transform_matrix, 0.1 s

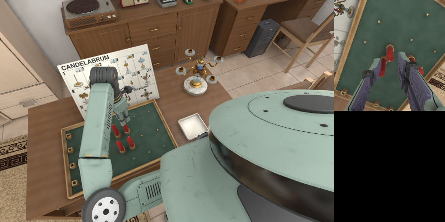R 523 261 145, 1 0 -100, -85 -53 -1, 32. Base. Camera 112 205 763, 52 -19 -83, -33 -94 2
matrix: 0.535 -0.845 0.007 0.523 -0.845 -0.535 0.001 0.261 0.003 -0.007 -1.000 0.145; gripper: 0.032
base: 0.000 0.000 0.000

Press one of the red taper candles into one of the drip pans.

matrix: 0.535 -0.845 0.008 0.523 -0.845 -0.535 0.003 0.261 0.002 -0.008 -1.000 0.145
